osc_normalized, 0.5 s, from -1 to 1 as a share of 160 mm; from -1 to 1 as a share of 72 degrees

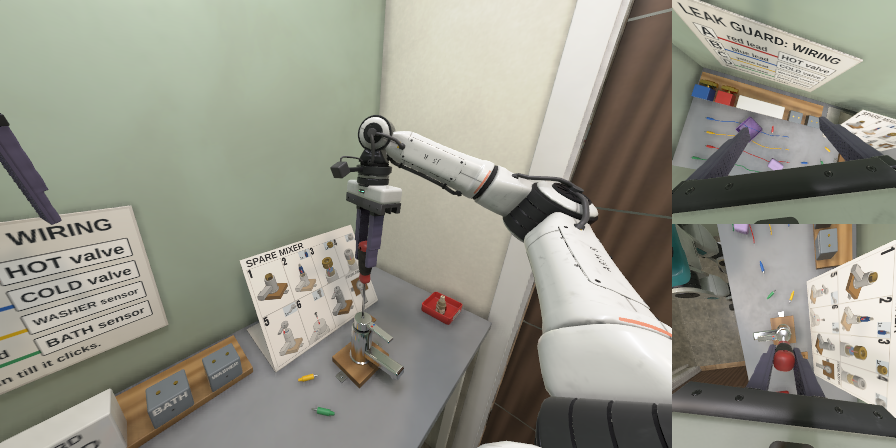R 406 -434 313, 2 4 -100, 95 -32 0, 31. L 567 64 459, 31 -8 -95, 33 -93 18, 128. Base. Camera 135 -66 553, 66 -67 -33, -71 -70 0

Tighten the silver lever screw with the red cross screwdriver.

[0.005, -0.011, -0.007, 0.004, 0.005, -0.829, 1.00, 0.000, 0.000, 0.000, 0.000, 0.000, 0.000, -1.00, 0.000, 0.000, 0.000]
